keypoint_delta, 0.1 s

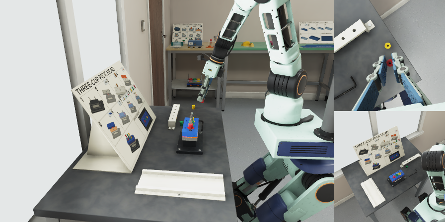R 159 394 1137, -30 94 14, 45 1 89, 14. Camera 1314, -1 38 93, 100 2 0

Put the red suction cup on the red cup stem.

R499494496507501512493500487
